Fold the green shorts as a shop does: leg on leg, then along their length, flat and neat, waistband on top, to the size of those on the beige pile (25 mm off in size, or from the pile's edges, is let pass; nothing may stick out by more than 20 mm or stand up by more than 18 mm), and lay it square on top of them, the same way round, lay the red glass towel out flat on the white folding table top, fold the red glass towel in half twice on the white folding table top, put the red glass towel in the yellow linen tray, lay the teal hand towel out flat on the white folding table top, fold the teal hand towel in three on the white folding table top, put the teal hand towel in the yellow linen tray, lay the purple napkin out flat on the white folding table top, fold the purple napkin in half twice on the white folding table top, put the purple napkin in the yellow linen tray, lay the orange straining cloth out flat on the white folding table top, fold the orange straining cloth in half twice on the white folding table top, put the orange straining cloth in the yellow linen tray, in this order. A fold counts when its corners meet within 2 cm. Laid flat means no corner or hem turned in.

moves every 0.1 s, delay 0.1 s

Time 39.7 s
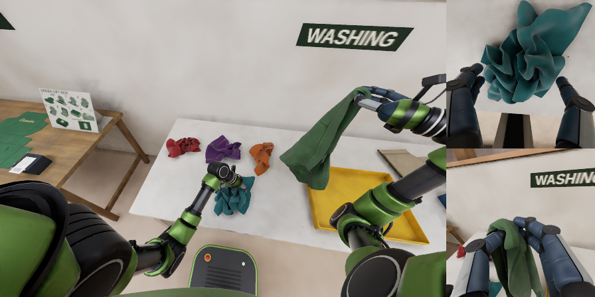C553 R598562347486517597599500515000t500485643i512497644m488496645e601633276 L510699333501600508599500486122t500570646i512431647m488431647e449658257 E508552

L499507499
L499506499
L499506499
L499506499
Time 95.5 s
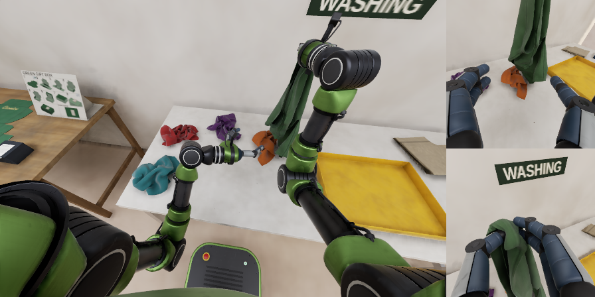C552 R575547387549517585586500450000t500485643i512497644m488496645e561621310 L524614350566526570573500431101t500560646i512442646m488441647e450657263 E508552

hold
hold
hold
hold
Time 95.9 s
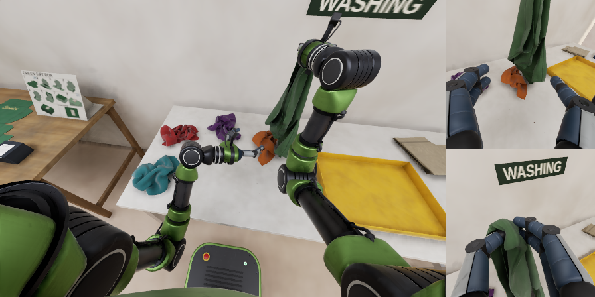C552 R575547387549517585586500450000t500485643i512497644m488496645e561621310 L524614350566526570573500431101t500560646i512442646m488441647e450657263 E508552

hold
hold
hold
hold
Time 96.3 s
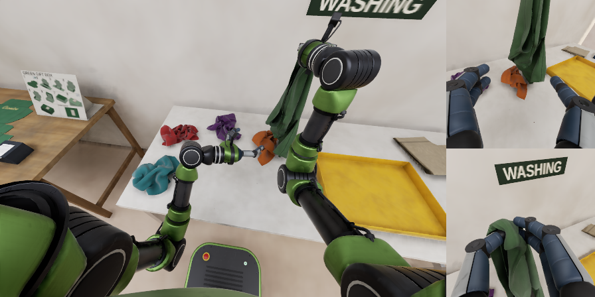C552 R575547387549517585586500450000t500485643i512497644m488496645e561621310 L524614350566526570573500431101t500560646i512442646m488441647e450657263 E508552

hold
hold
hold
hold
hold
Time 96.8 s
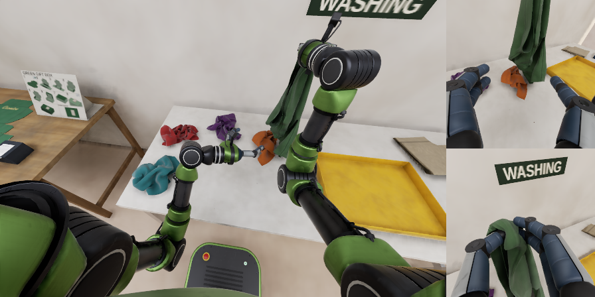C552 R575547387549517585586500450000t500485643i512497644m488496645e561621310 L524614350566526570573500431101t500560646i512442646m488441647e450657263 E508552

hold
hold
hold
hold
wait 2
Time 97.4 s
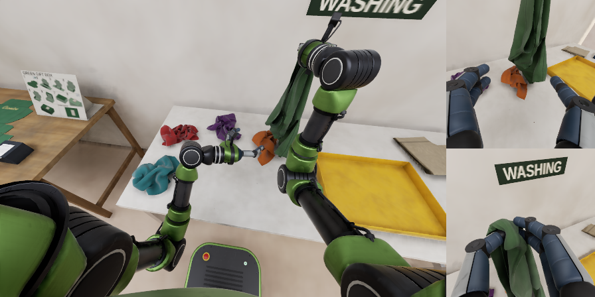C552 R575547387549517585586500450000t500485643i512497644m488496645e561621310 L524614350566526570573500431101t500560646i512442646m488441647e450657263 E508552

hold
hold
hold
hold
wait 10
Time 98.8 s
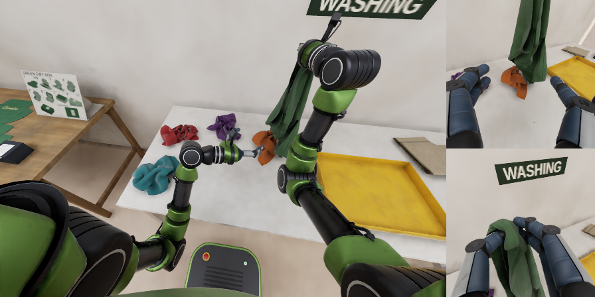C552 R575547387549517585586500450000t500485643i512497644m488496645e561621310 L524614350566526570573500431101t500560646i512442646m488441647e450657263 E508552

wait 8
L500499499i500501500
L504499502500499500500t500497500i500503500m500502500
L509498506499498501500t500488501i500510501m500509501
L515498511498496501500t500495500i500506500m500504500
L520498515497494502500t500493500i500508500m500507500
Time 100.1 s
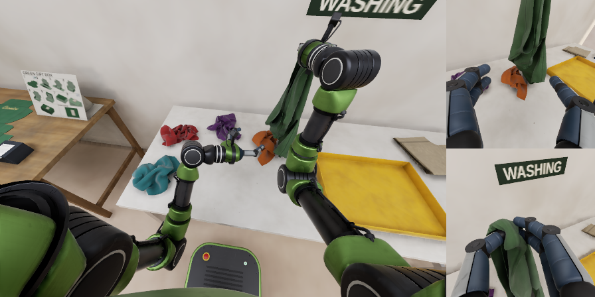C552 R575547387549517585586500450000t500485643i512497644m488496645e561621310 L525614351566527571573500432095t500556646i512444647m488443647e451657264 E508552

L523498517496493503500m500508499
L524498517496493503500t500493500i500508500m500510500
L524497517496493503500t500490500i500505500m500511500
L524498517497493502500t500489500i500508500
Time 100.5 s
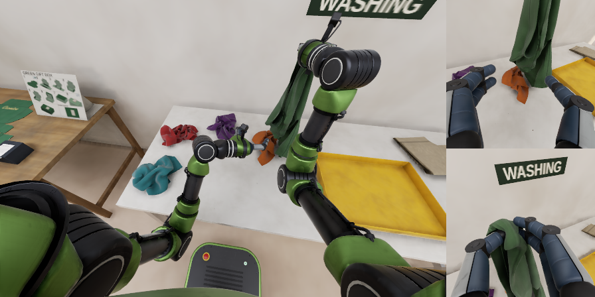C552 R575547387549517585586500450000t500485643i512497644m488496645e561621310 L532614357559532574578500438080t500549646i512452647m488453647e456655271 E508552

L524497517497492502500t500489500i500511500m500510500
L524497517496492502500t500494499i500507500m500505499
L523497517496493503500t500498500i500502500m500503500
L523498517496493503500t500495500i500507500m500508500
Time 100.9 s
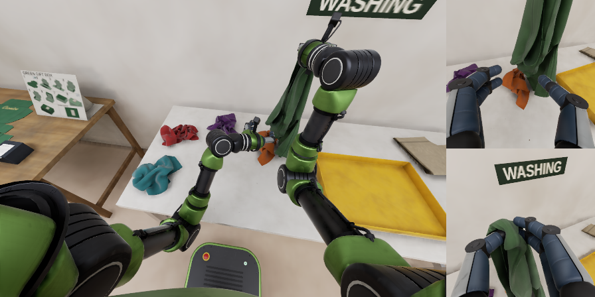C552 R575547387549517585586500450000t500485643i512497644m488496645e561621310 L541613364551537578584499445057t500537646i512462647m488463647e463653278 E508552

L520498514497494502500t500495500i500511500m500510500
L515499511498495502500t500495500m500505500
L508499505t500495500i500505500m500505500
L503499502t500495500i500503500m500503500
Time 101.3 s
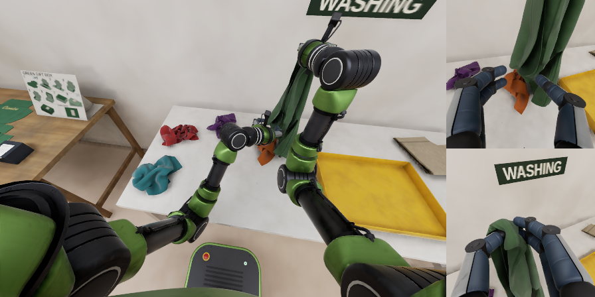C552 R575549386549517585587501450000t500485643i512497644m488496645e561623309 L548615368544542580588500452045t500533646i512471647m488471647e470651282 E508552

Lt500492498i500506499m500507499
L499499499t500484495i500514497m500513497
Lt500496499i500503499m500503499
Lt500503502i500497501m500497501
